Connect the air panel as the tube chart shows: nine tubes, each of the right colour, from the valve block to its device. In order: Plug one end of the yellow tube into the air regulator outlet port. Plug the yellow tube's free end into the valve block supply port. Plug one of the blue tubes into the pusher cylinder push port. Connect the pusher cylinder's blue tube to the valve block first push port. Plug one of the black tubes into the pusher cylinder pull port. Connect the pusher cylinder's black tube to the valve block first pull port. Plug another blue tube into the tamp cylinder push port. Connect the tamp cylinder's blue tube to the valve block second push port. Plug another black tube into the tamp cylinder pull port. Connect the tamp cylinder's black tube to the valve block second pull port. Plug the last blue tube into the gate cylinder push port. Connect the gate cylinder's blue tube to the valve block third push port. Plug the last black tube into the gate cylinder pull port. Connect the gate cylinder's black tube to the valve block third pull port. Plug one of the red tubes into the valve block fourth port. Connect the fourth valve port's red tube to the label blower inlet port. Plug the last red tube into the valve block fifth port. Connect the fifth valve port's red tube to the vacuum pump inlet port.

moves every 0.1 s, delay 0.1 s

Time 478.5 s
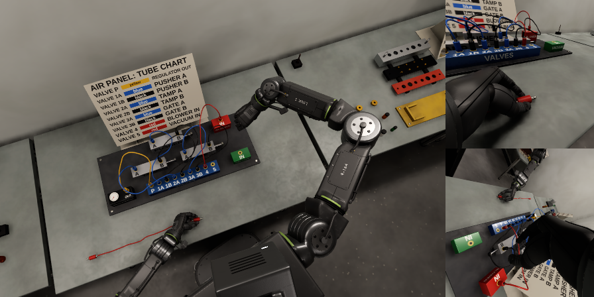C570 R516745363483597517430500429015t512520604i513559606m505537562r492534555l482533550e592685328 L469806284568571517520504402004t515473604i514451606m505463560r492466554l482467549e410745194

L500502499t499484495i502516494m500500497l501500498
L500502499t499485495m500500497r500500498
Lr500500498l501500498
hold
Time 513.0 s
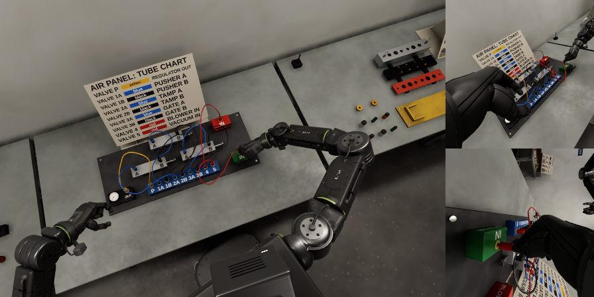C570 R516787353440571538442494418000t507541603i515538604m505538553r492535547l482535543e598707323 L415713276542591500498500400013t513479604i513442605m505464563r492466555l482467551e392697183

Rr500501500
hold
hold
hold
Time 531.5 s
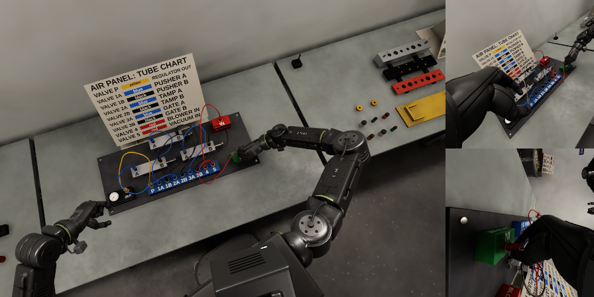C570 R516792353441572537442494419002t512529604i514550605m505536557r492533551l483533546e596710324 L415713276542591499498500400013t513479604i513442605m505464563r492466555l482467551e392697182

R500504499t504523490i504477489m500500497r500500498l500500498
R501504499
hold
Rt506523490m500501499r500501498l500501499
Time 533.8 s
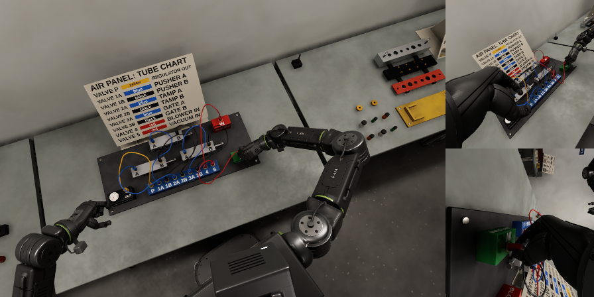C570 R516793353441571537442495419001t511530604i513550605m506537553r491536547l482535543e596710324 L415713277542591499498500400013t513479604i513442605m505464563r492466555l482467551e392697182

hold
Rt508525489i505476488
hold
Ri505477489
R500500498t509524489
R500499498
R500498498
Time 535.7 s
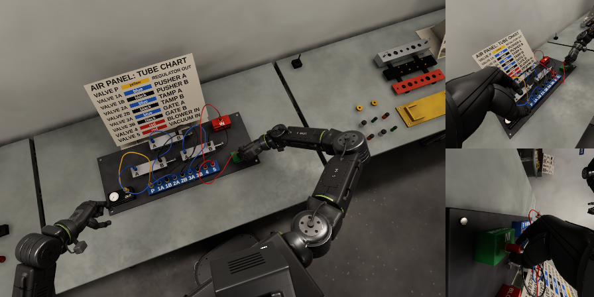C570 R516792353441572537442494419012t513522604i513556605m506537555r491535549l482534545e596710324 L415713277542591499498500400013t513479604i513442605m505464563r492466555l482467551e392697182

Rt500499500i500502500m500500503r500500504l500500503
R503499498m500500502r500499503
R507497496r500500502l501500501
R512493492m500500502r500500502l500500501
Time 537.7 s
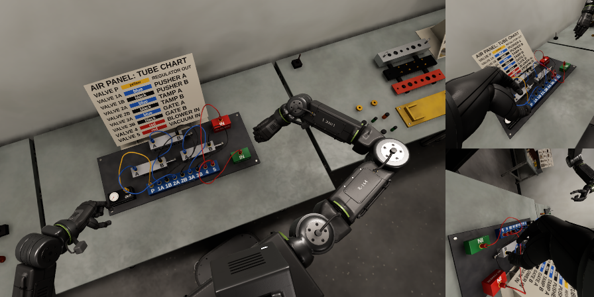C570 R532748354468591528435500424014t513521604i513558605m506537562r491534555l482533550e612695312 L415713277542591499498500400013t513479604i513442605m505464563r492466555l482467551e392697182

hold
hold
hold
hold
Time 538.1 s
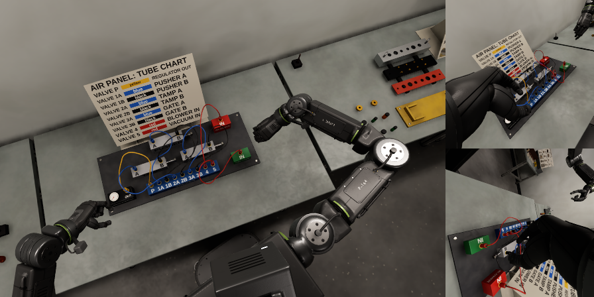C570 R532748354468591528435500424014t513521604i513558605m506537562r491534555l482533550e612695312 L415713277542591499498500400013t513479604i513442605m505464563r492466555l482467551e392697182

hold
hold
hold
hold
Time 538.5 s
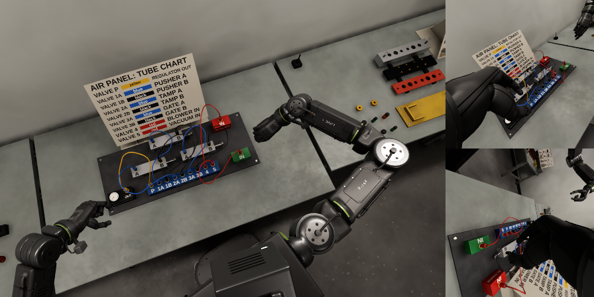C570 R532748354468591528435500424014t513521604i513558605m506537562r491534555l482533550e612695312 L415713277542591499498500400013t513479604i513442605m505464563r492466555l482467551e392697182

done
